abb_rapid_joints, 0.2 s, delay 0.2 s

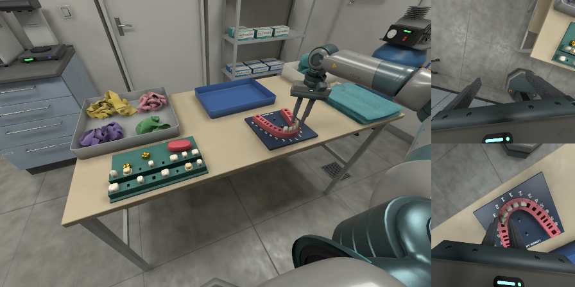R joints 98 81 -96 91 -89 92 -125, 505 -638 69, 0 0 -100, 71 70 0, 26. L joints 116 72 -84 116 112 -113 69, 440 421 264, 0 0 -100, 33 -94 0, 128. Torso joints 631. Base. Head -28 44. Camera 127 -39 520, 64 -33 -69, -46 -89 0
T_ROB_R: MoveAbsJ [98.2,81.5,-96.0,90.6,-88.8,92.2,-125.4], vmax, fine, tool0;
T_ROB_R: g_MoveTo 26.3;
T_ROB_L: MoveAbsJ [115.9,71.5,-84.1,116.5,112.3,-113.1,69.4], vmax, fine, tool0;
T_ROB_L: g_MoveTo 128.0;
Set_torso [630.5];
Set_base [0.0,0.0,0.0];
Set_head [-27.6,43.8];

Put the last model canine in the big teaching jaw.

T_ROB_R: MoveAbsJ [100.2,79.1,-92.8,97.6,-87.2,96.9,-110.9], vmax, fine, tool0;
T_ROB_R: g_MoveTo 29.3;
T_ROB_L: MoveAbsJ [115.9,71.5,-84.1,116.4,112.3,-113.0,69.4], vmax, fine, tool0;
Set_head [-27.5,43.7];
